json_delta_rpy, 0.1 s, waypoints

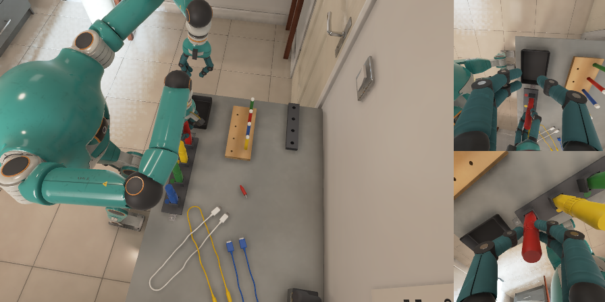R 438 62 114, 0 0 -100, -46 -89 0, 17, tips 0 -17 145, 12 16 146, -12 19 146. L 435 249 196, -12 0 -99, 99 0 -12, 24, tips 0 21 146, 12 -20 146, -12 -20 146. Base. Camera 639 -433 948, -6 46 -89, 99 15 2

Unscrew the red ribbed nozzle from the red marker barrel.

{"right": {"position": {"x": 0.3, "y": -2.0, "z": 0.0}, "rotation": {"roll": -0.1, "pitch": 0.0, "yaw": -44.2}, "grip": 0.20, "thumb": {"thumb_x": 0.0, "thumb_y": -3.6, "thumb_z": 0.0}, "index": {"index_x": 0.0, "index_y": 4.5, "index_z": -0.1}, "middle": {"middle_x": 0.0, "middle_y": 5.4, "middle_z": 0.1}}, "left": {"position": {"x": -0.1, "y": -0.9, "z": -1.0}, "rotation": {"roll": 0.0, "pitch": 0.1, "yaw": -0.9}, "grip": 0.20, "thumb": {"thumb_x": 0.0, "thumb_y": 0.3, "thumb_z": 0.1}, "index": {"index_x": 0.0, "index_y": -0.6, "index_z": 0.7}, "middle": {"middle_x": 0.0, "middle_y": -0.6, "middle_z": 0.7}}, "base": {"forward": 0.0, "left": 0.1, "turn_left": 0.0}}
